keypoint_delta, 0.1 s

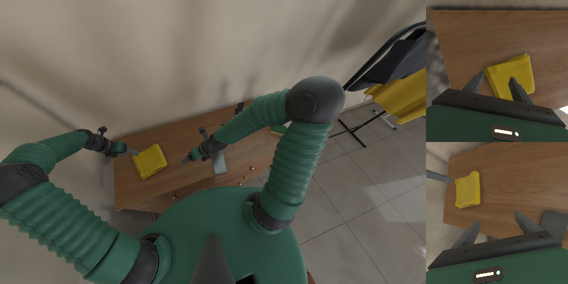R -104 689 286, -49 87 11, 72 33 61, 92. L -458 740 324, 19 97 17, 98 -19 -1, 66. Base. Head -20 62. Camera 826, 0 88 48, 100 0 0

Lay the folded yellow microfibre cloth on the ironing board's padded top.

R550497518508507492506502497 L488514502509496488512500507 B500500500
